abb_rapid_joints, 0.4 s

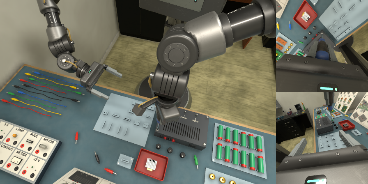R joints 80 40 -121 91 9 40 -114, 512 -85 167, -11 96 -25, 99 12 0, 110. L joints 114 14 -127 94 -59 21 -57, 557 154 216, 0 1 -100, -71 -70 0, 29. Torso joints 779. Base. Camera 777 200 719, -45 -28 -85, -50 86 -2
T_ROB_R: MoveAbsJ [80.4,39.5,-120.8,91.5,9.5,40.2,-114.3], vmax, fine, tool0;
T_ROB_R: g_MoveTo 109.7;
T_ROB_L: MoveAbsJ [114.0,13.6,-126.6,93.7,-58.6,21.4,-57.0], vmax, fine, tool0;
T_ROB_L: g_MoveTo 29.2;
Set_torso [779.3];
Set_base [0.0,0.0,0.0];

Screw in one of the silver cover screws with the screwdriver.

T_ROB_R: MoveAbsJ [80.6,39.6,-120.8,91.5,9.4,40.2,-114.2], vmax, fine, tool0;
T_ROB_L: MoveAbsJ [114.4,13.9,-127.4,94.5,-56.9,21.4,-105.4], vmax, fine, tool0;
T_ROB_L: g_MoveTo 0.1;
Set_torso [778.0];
